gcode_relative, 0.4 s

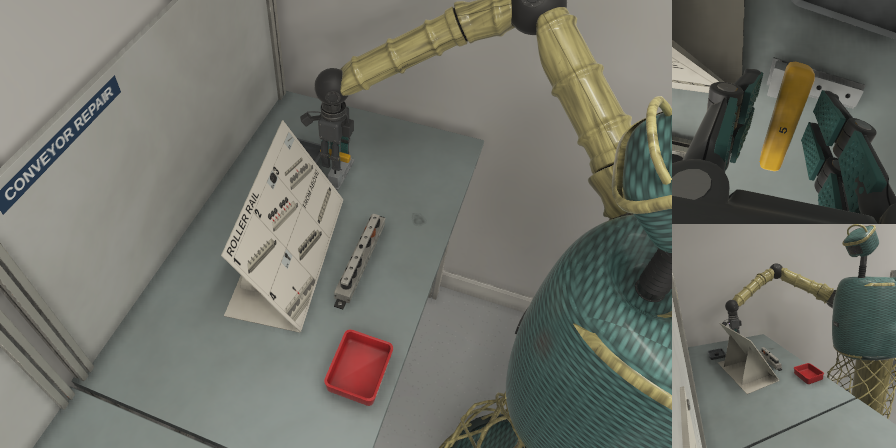R 829 -258 973, -1 0 -100, 22 -98 0, 46. Base. Camera 141 669 2128, 37 -50 -78, -82 -58 -2

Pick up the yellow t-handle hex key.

G91 G1 X0.1 Y0.7 Z-5.9
